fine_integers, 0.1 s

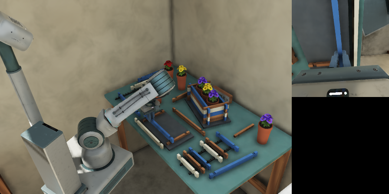R 510 -5 844, 0 0 -100, -92 40 0, 11. Base. Camera -485 -751 1913, 64 50 -59, 56 -83 -9
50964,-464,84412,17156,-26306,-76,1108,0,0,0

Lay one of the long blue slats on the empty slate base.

50978,-414,84151,17159,-26298,-69,673,2,-1,0
